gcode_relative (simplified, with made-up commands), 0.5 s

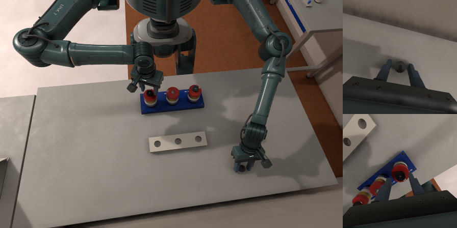R 339 -98 140, 0 1 -100, -42 -91 -1, 46. L 683 254 16, 49 -1 -87, 0 -100 1, 44. Base. Camera 729 -79 787, -39 8 -92, 13 99 3

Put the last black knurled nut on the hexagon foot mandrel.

T1 G91 G1 X0.0 Y-0.7 Z7.4
T2 G91 G1 X0.7 Y-0.2 Z-0.2 A0.0 B0.0 C0.0 S18.7
